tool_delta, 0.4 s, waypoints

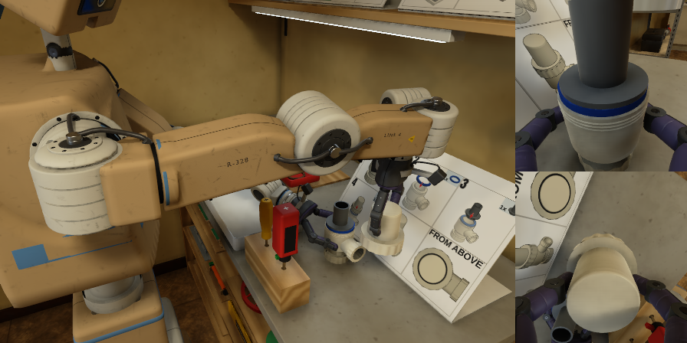R 248 431 597, 0 100 0, -63 0 -78, 53, tips 0 -34 146, 0 36 146. L 197 565 717, 77 26 -59, -61 0 -79, 61, tips 0 42 146, 0 -36 146. Base. Camera 624, -1 47 88, 100 1 0

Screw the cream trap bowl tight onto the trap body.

R460474477500501489485t500531489i500454481 L500500500500500500485t500467492i500546482 B500500500
